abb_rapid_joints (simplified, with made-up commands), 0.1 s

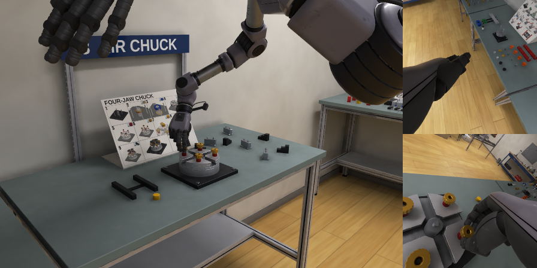R joints -27 43 89 86 -54 -90, 226 -429 955, 0 -1 -100, 42 91 0, 20, tips 14 28 124, 22 64 125, 5 62 125, -12 43 56, -28 41 51. L joints 21 46 134 57 -113 81, 447 331 1402, -6 -50 -87, -78 -52 35, 29, tips 55 -104 74, 30 -143 97, 5 -154 102, -20 -144 98, -44 -120 88. Torso joints 768. Base. Camera 452 823 1410, -22 -93 -30, -97 23 1
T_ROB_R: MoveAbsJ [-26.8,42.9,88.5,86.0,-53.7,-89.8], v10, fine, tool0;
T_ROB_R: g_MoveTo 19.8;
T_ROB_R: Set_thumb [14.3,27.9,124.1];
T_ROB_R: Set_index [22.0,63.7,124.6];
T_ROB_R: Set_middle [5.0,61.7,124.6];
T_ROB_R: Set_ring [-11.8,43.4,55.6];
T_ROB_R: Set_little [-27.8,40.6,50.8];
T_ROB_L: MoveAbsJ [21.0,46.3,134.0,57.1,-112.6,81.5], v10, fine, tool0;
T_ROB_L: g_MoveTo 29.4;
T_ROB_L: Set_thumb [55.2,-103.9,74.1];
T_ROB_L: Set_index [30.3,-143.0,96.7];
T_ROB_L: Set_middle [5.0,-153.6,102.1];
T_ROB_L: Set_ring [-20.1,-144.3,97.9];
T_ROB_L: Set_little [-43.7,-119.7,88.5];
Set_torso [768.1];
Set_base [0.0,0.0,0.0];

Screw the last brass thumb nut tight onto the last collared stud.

T_ROB_R: MoveAbsJ [-27.0,43.0,88.8,86.1,-53.5,-89.7], v20, fine, tool0;
T_ROB_R: g_MoveTo 6.4;
T_ROB_R: Set_thumb [14.8,29.9,123.6];
T_ROB_R: Set_index [22.0,63.2,124.7];
T_ROB_R: Set_middle [5.0,60.7,124.1];
T_ROB_R: Set_ring [-11.6,42.8,56.0];
T_ROB_R: Set_little [-27.7,40.7,50.8];
T_ROB_L: g_MoveTo 29.1;
T_ROB_L: Set_thumb [55.2,-103.9,74.2];
T_ROB_L: Set_index [30.7,-142.6,97.5];
T_ROB_L: Set_middle [5.0,-153.3,102.3];
T_ROB_L: Set_ring [-19.9,-144.2,98.2];
T_ROB_L: Set_little [-43.8,-122.1,85.0];
